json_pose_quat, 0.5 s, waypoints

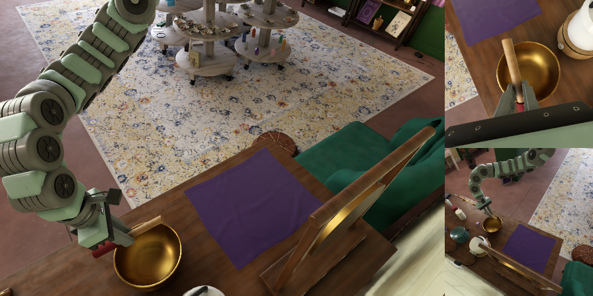R 503 -300 136, 10 33 -94, 97 -24 2, 17. Base. Camera 854 -314 775, -52 43 -74, 59 80 5
{"arm": {"position": [0.503, -0.300, 0.136], "rotation": [0.101, -0.773, -0.610, -0.143], "gripper": 0.017}, "base": [0.000, 0.000, 0.000]}

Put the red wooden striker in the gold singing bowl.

{"arm": {"position": [0.550, -0.242, 0.140], "rotation": [0.144, -0.791, -0.558, -0.205], "gripper": 0.000}}
